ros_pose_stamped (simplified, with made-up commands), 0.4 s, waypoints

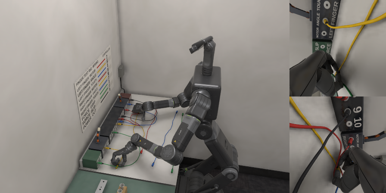R 492 -228 2, -1 -64 -77, 100 -5 3, 4, tips 17 35 106, 18 64 108, 6 44 74, -10 40 66, -22 39 59. L 484 386 1, 6 64 -77, -100 7 -2, 1, tips 17 -35 106, 18 -58 108, 7 -43 74, -10 -40 66, -22 -39 59. Base. Camera 14 1551 1296, 20 -83 -53, -97 -23 -1
right_pose: {position: {x: 0.4920, y: -0.2284, z: 0.0024}, orientation: {x: 0.685, y: 0.643, z: -0.239, w: 0.245}}
right_gripper: {position: 0.0037}
right_thumb: {thumb_x: 0.0169, thumb_y: 0.0353, thumb_z: 0.1065}
right_index: {index_x: 0.0176, index_y: 0.0641, index_z: 0.1078}
right_middle: {middle_x: 0.0059, middle_y: 0.0439, middle_z: 0.0744}
right_ring: {ring_x: -0.0098, ring_y: 0.0401, ring_z: 0.0658}
right_little: {little_x: -0.0216, little_y: 0.0393, little_z: 0.0594}
left_pose: {position: {x: 0.4843, y: 0.3861, z: 0.0013}, orientation: {x: -0.644, y: 0.685, z: 0.226, w: 0.254}}
left_gripper: {position: 0.0007}
left_thumb: {thumb_x: 0.0172, thumb_y: -0.0347, thumb_z: 0.1059}
left_index: {index_x: 0.0184, index_y: -0.0577, index_z: 0.1078}
left_middle: {middle_x: 0.0066, middle_y: -0.0432, middle_z: 0.0742}
left_ring: {ring_x: -0.0100, ring_y: -0.0401, ring_z: 0.0658}
left_little: {little_x: -0.0217, little_y: -0.0393, little_z: 0.0593}
base: {forward: 0.0000, left: 0.0000, turn_left: 0.000}

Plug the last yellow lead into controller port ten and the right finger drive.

right_pose: {position: {x: 0.4905, y: -0.2292, z: -0.0008}, orientation: {x: 0.684, y: 0.644, z: -0.243, w: 0.243}}
right_gripper: {position: 0.0008}
right_thumb: {thumb_x: 0.0179, thumb_y: 0.0373, thumb_z: 0.1066}
right_index: {index_x: 0.0176, index_y: 0.0627, index_z: 0.1079}
right_middle: {middle_x: 0.0058, middle_y: 0.0440, middle_z: 0.0746}
right_ring: {ring_x: -0.0098, ring_y: 0.0401, ring_z: 0.0659}
right_little: {little_x: -0.0214, little_y: 0.0393, little_z: 0.0595}
left_pose: {position: {x: 0.4839, y: 0.3866, z: 0.0001}, orientation: {x: -0.644, y: 0.685, z: 0.227, w: 0.254}}
left_gripper: {position: 0.0000}
left_thumb: {thumb_x: 0.0200, thumb_y: -0.0549, thumb_z: 0.0934}
left_index: {index_x: 0.0226, index_y: -0.0383, index_z: 0.0944}
left_middle: {middle_x: 0.0066, middle_y: -0.0433, middle_z: 0.0690}
left_ring: {ring_x: -0.0100, ring_y: -0.0400, ring_z: 0.0607}
left_little: {little_x: -0.0205, little_y: -0.0403, little_z: 0.0559}
base: {forward: 0.0001, left: 0.0000, turn_left: 0.000}
